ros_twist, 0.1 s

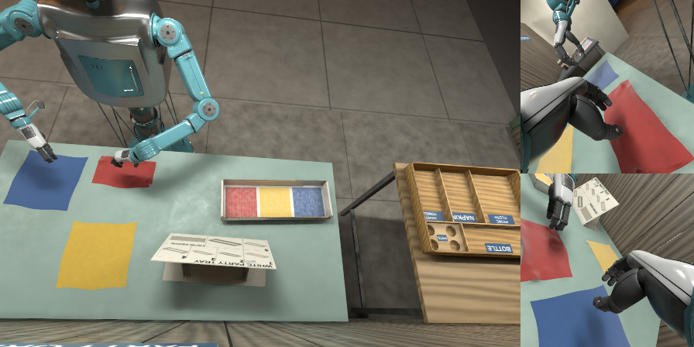R 403 -234 962, 14 10 -98, 81 56 17, 35, tips 15 22 124, 21 72 125, 4 72 125. L 400 44 894, -1 -11 -99, 3 99 -11, 44, tips 15 -18 125, 21 -76 126, 4 -77 126. Base. Camera 964 476 2076, -42 11 -90, 0 99 13

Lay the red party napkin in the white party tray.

right_twist: {linear: {x: 0.000, y: 0.000, z: 0.000}, angular: {x: 0.00, y: 0.00, z: 0.00}}
right_gripper: {position: 0.035}
right_thumb: {thumb_x: 0.000, thumb_y: 0.000, thumb_z: 0.000}
right_index: {index_x: 0.000, index_y: 0.000, index_z: 0.000}
right_middle: {middle_x: 0.000, middle_y: 0.000, middle_z: 0.000}
left_twist: {linear: {x: -0.011, y: -0.088, z: -0.107}, angular: {x: 0.14, y: -0.03, z: -0.08}}
left_gripper: {position: 0.045}
left_thumb: {thumb_x: 0.000, thumb_y: 0.000, thumb_z: 0.000}
left_index: {index_x: 0.000, index_y: 0.000, index_z: 0.000}
left_middle: {middle_x: 0.000, middle_y: 0.000, middle_z: 0.000}
cmd_vel: {linear: {x: 0.000, y: 0.000}, angular: {z: 0.00}}
